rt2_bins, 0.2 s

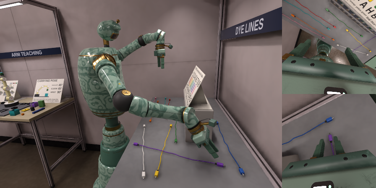R 525 -563 65, 53 -31 -79, -51 -86 -1, 30. L 412 0 404, 0 0 -100, 0 -100 0, 110. Base. Camera 182 -1105 528, 6 96 -28, 99 -8 -8

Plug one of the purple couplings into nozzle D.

0 133 124 111 128 128 126 186 128 128 128 128 128 128 0 128 128 128
